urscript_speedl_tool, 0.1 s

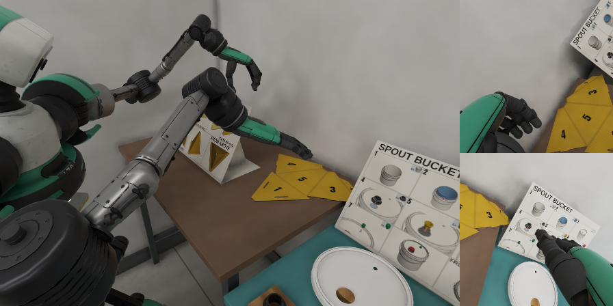R 57 309 517, 5 100 1, 96 -5 28, 28, tips 56 103 74, 26 141 101, 4 153 102, -17 145 98, -40 122 85. L 37 225 875, 11 99 2, -99 11 -12, 53, tips 15 -13 124, 21 -80 125, 4 -81 125, -12 -82 122, -28 -87 110. Base. Camera 1392, -2 46 89, 100 4 0

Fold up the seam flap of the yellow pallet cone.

speedl(in_tool([0.116, 0.040, 0.166, -0.08, 0.06, -0.39]), a=5) # right
rq_move(181) # right
set_thumb([-0.003, 0.009, 0.000]) # right
set_index([0.000, 0.000, 0.000]) # right
set_middle([0.000, 0.000, 0.000]) # right
set_ring([0.000, 0.000, 0.000]) # right
set_little([0.000, 0.000, 0.000]) # right
speedl(in_tool([0.063, -0.103, 0.205, 0.20, -0.02, -0.15]), a=5) # left
rq_move(162) # left
set_thumb([0.000, -0.023, 0.000]) # left
set_index([0.000, 0.000, 0.000]) # left
set_middle([0.000, 0.028, 0.000]) # left
set_ring([0.000, 0.013, 0.000]) # left
set_little([0.000, 0.056, 0.002]) # left
set_base([0.000, 0.000, 0.00])
